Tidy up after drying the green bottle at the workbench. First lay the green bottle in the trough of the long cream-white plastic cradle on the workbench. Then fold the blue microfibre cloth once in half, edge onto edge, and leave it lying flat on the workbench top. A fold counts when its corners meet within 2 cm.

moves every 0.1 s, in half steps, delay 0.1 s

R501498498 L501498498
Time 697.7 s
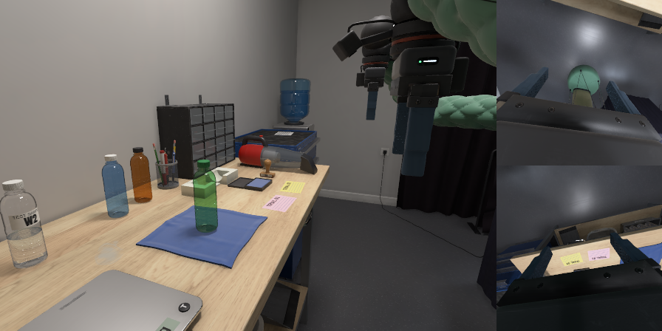C515 R585519444500600500461500408110e673518516 L550524335500600500539500592110e546523222

R493500496497504495500e485498496
R476506491490508487500e475484492 Le498508506
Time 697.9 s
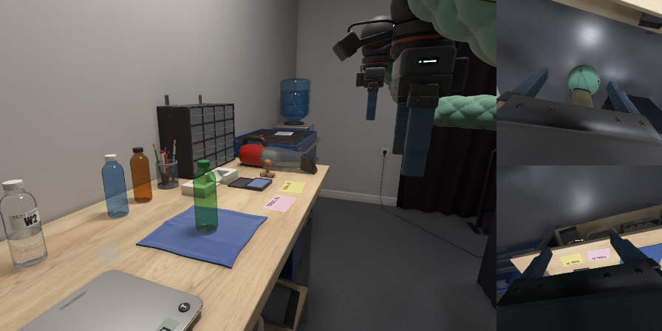C515 R585519444501600500461500408110e673518516 L549525335500600500539500592110e546523222

R457514486481514476500e459474487
R438520480473518467500e444468480 Le498508506
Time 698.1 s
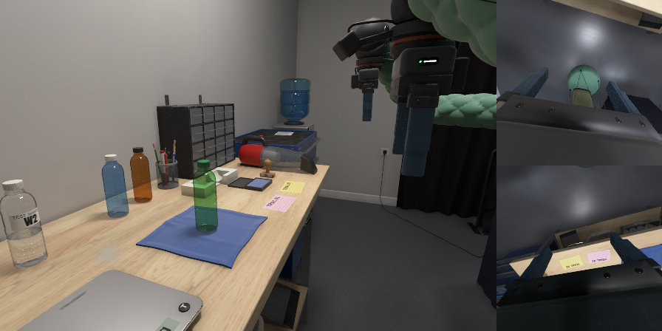C515 R582521443507600495458498409110e672516516 L550524335500600500539500592110e546523222

R428524477468522463500e436462473 Le498508506
R423522478466524459500e432452470 L503496497
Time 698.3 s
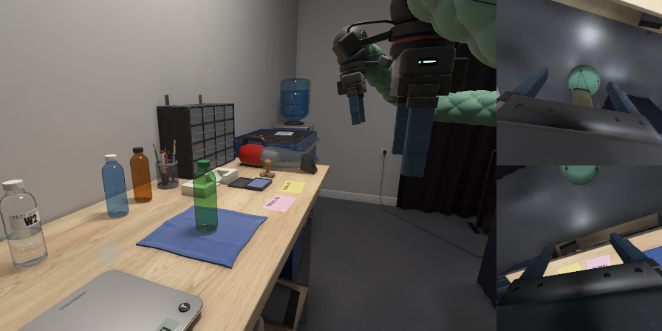C515 R575523441519597484451495413110e667512514 L549525335500600500539500592110e546523222

R423520478466526459500e426456465
R421518476466526462500e421486461
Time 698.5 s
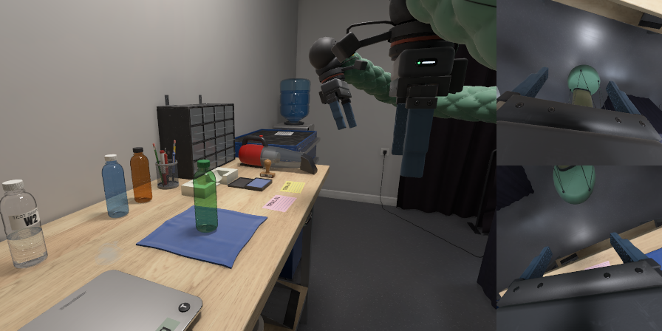C515 R566526439532590471443494418110e661507511 L549525335500600500539500592110e546524222

R417524475465528464500
R413526477465532466500
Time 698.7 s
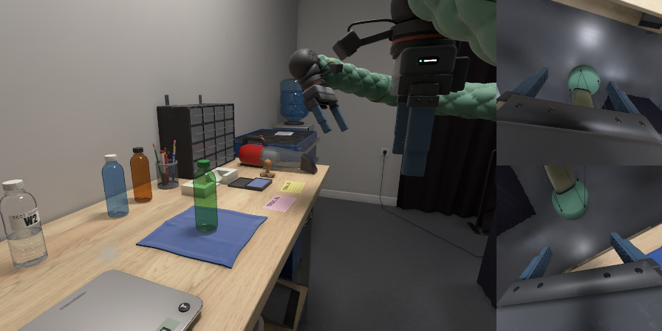C515 R558528436540581457434493425110e654504508 L550525335500600500539500592110e546523222

R407528478467536470500 L502496501
R403530477468540473500
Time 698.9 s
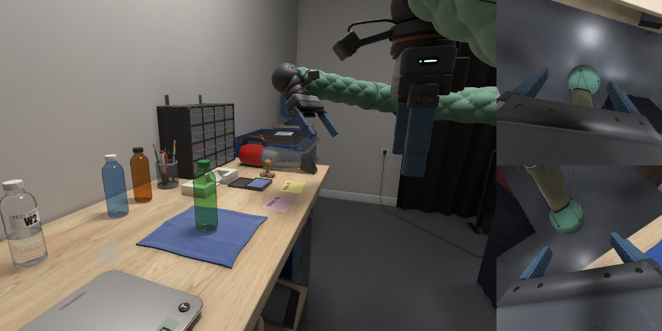C515 R548531434544570443425493434110e647508503 L549524335500600500539500592110e546523222

R399534474468544479500e435556457
R397536474471548484500e447552461
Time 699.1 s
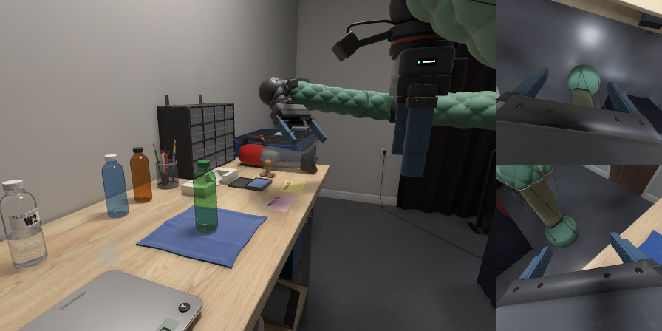C515 R537534432541558429415495447110e640514500 L549525335500600500539500592110e546523222

R398536479476550488500e461560465
R396540482478554492500e463572467
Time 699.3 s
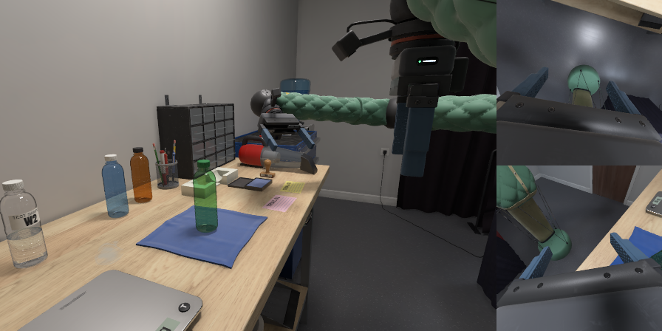C515 R526538429531549418407495463110e636518496 L549525335500600500539500592110e546523222

R399540484481556495500
R399544484486558499500
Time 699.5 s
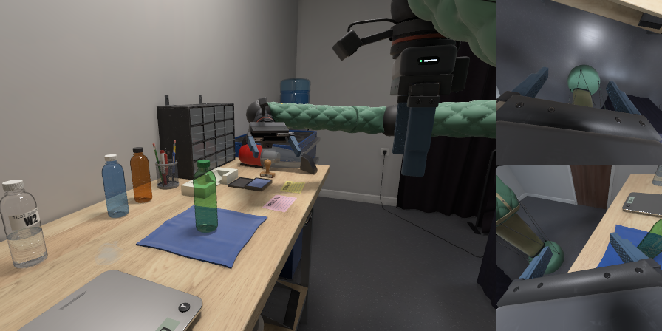C515 R515543427516542411402497481110e633525494 L549524335500600500539500592110e546523222

R399542484487560500500
R399542487487560503500
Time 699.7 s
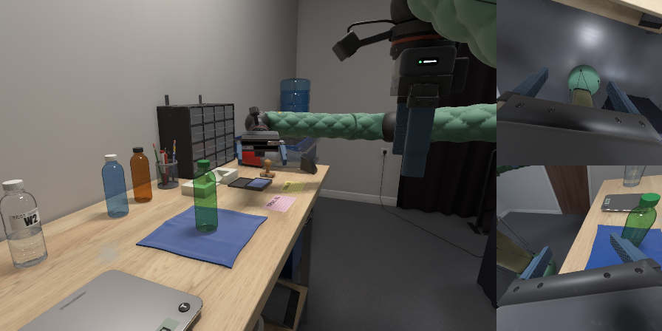C515 R505547425498537407400497501110e632530493 L549525335500600500539500592110e546523222

R405540492487558503500
R411538494489554501500e484538479
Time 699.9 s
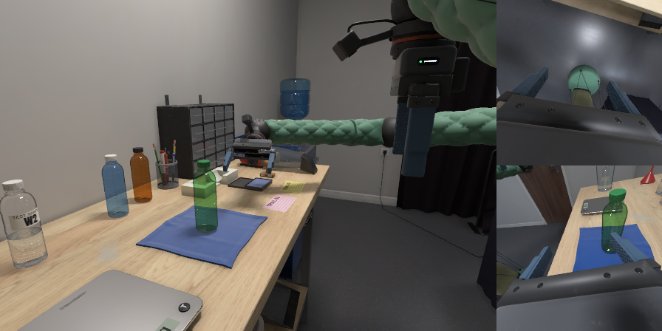C515 R494552424479533408402498521110e632534492 L549524335500600500539500592110e546523222

R429528496492544501500
R450518495494532501500
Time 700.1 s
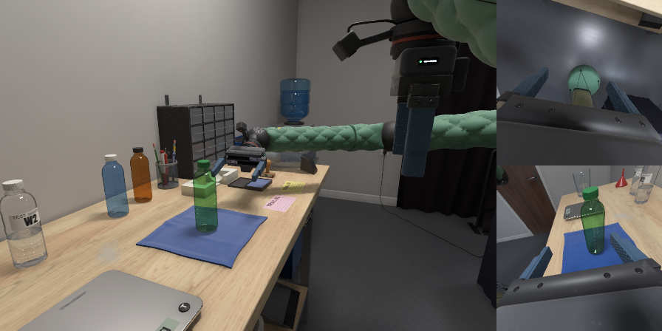C515 R485556423463530412408500539110e632538491 L549525335500600500539500592110e546523222

R476508498497518503500
R493500499
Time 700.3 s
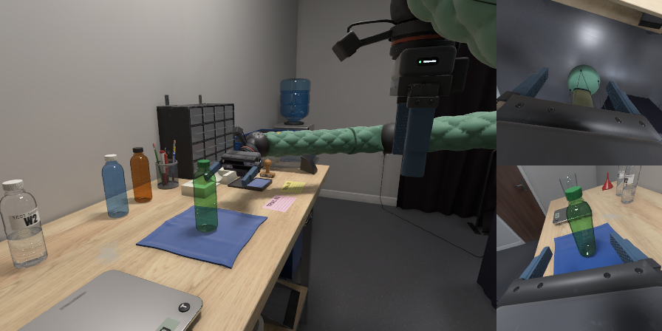C515 R480558422455528415412501547110e631539490 L549525335500600500539500592110e546523222

hold
R503494500500502500500
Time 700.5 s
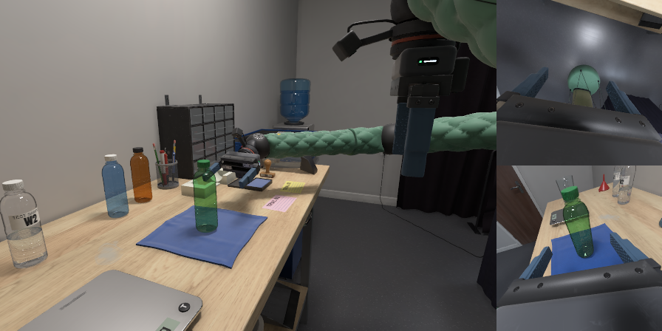C515 R480559423453528416413500549110e631540490 L549524335500600500539500592110e546523222

R503496500
hold
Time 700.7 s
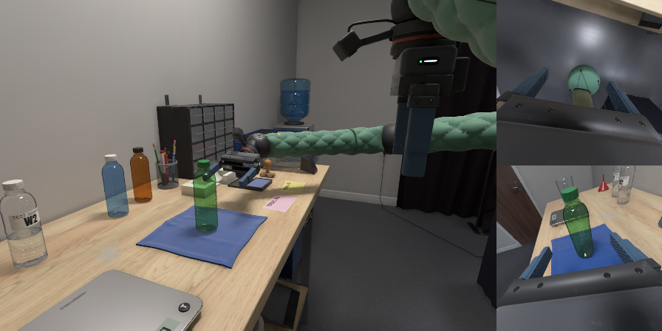C515 R480558422453528416413500549110e631540490 L549524335500600500539500592110e546523222

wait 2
R504496501
R507494501
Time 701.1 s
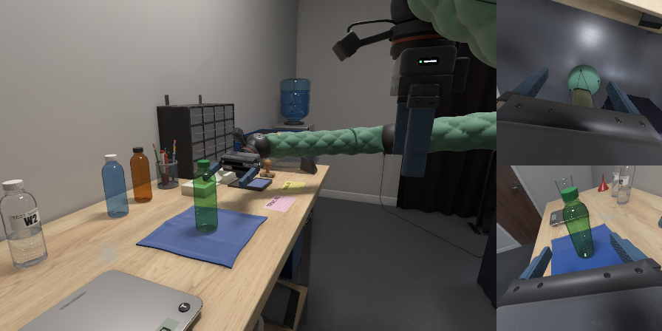C515 R480558422453528416413500549110e632540490 L549525335500600500539500592110e546523222

hold
R504494501
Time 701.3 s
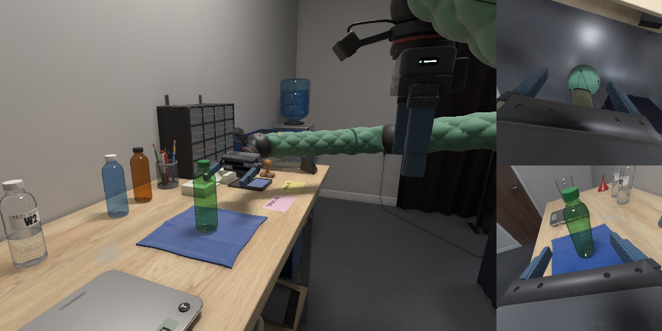C515 R480558422453528416413500549110e632540490 L549525335500600500539500592110e546523222

hold
hold
R493502486
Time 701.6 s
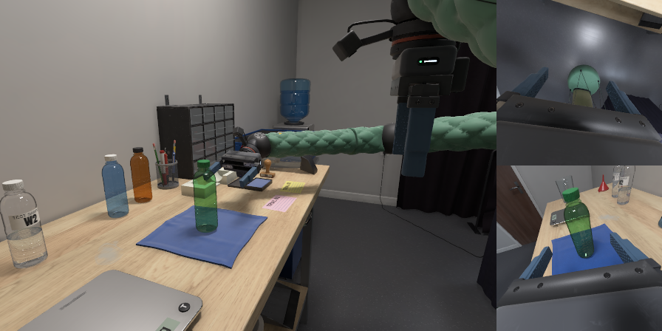C515 R480558422453528416413500549110e632540490 L549525335500600500539500592110e546523222

R483506470
R476510457
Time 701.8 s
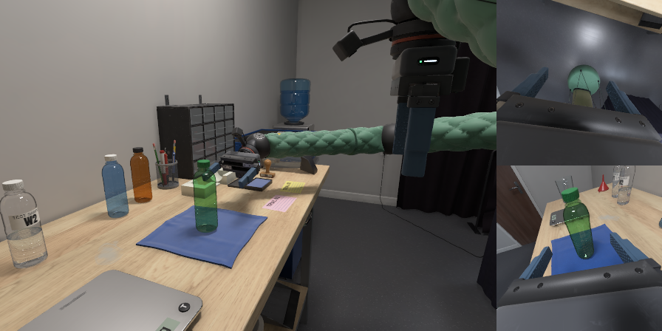C515 R479559421453528416413500549110e631540490 L549524335500600500539500592110e546523222

R473512454
R471514450
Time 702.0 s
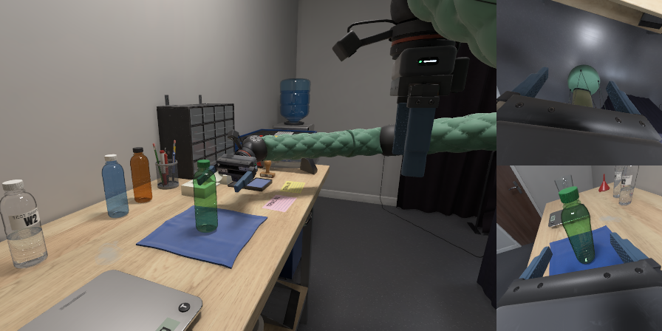C515 R476560416453528416413500549110e628541487 L549525335500600500539500592110e546523222

R474512453500500500500
R481508461
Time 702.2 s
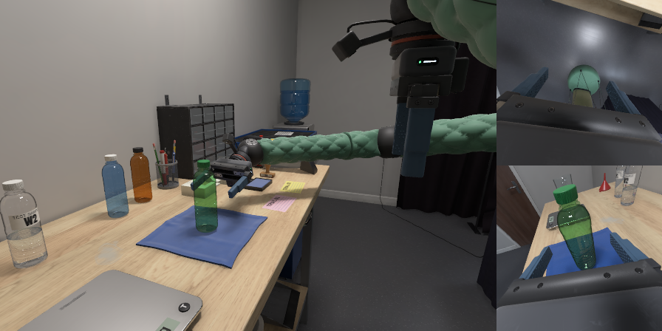C515 R473562412453528416413500549110e625542483 L549525335500600500539500592110e546523222

R488506474
R495502488
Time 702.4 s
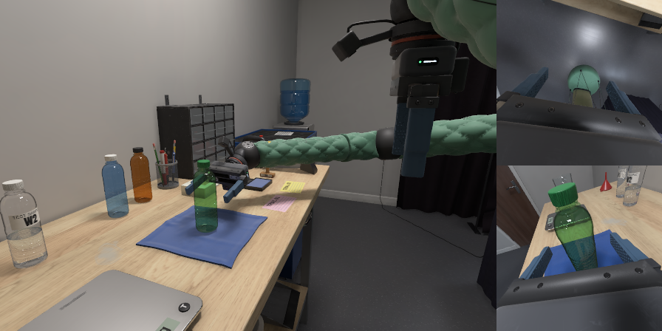C515 R470563407453528416413500549110e622543480 L549525335500600500539500592110e546523222

hold
hold
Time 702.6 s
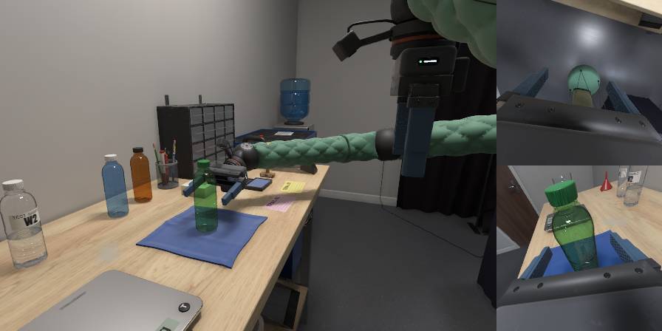C515 R470564406453528416413500549110e621543479 L549525335500600500539500592110e546523222

R503496500500500500460
R503496500500500500460
R503496500500500500460
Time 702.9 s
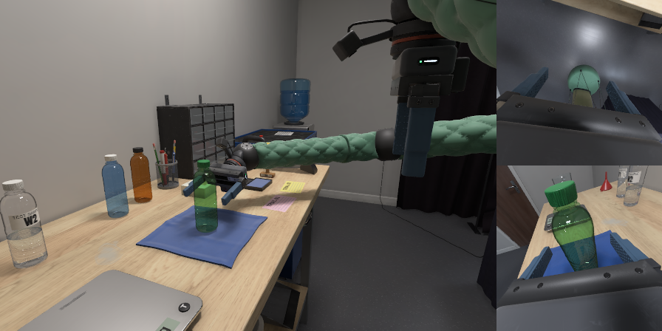C515 R470564406453528416413500549110e620543478 L549524335500600500539500592110e546523222

R503496503500500500460
R503496503500500500477
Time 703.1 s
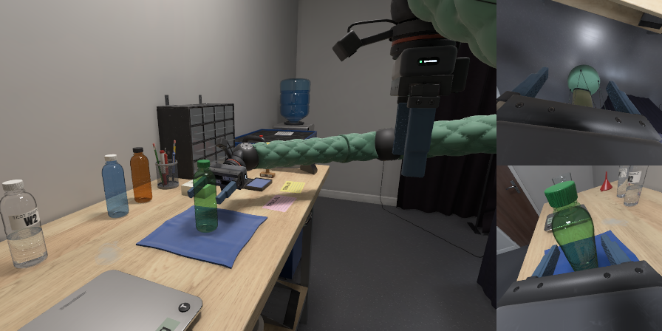C515 R470564406453528416413500549070e620543478 L549525335500600500539500592110e546523222

hold
R503494500
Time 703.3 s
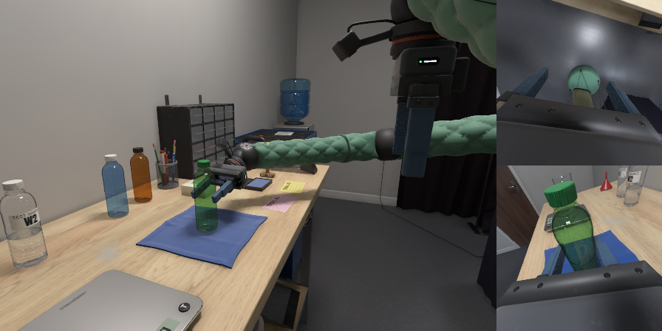C515 R470564406453528416413500549053e620543478 L549525335500600500539500592110e546523222

R503480500
R503464500499500502494
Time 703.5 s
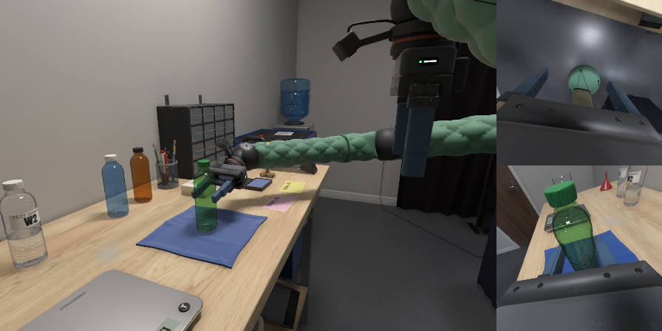C515 R470564406453528416413500549052e620543478 L549525335500600500539500592110e546523222

R504450501e482478490
R504446501e484472492
